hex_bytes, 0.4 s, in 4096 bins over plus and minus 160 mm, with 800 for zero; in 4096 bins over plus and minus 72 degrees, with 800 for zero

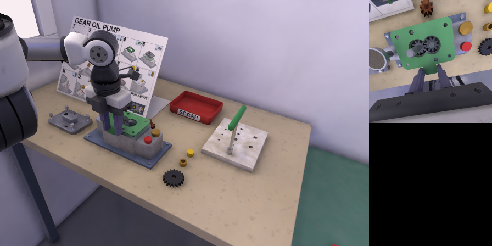R -166 423 551, 1 100 2, 89 0 -46, 31. Base. Camera 517, 4 58 81, 100 -7 0

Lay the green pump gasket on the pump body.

809800811800800800BD9800800800
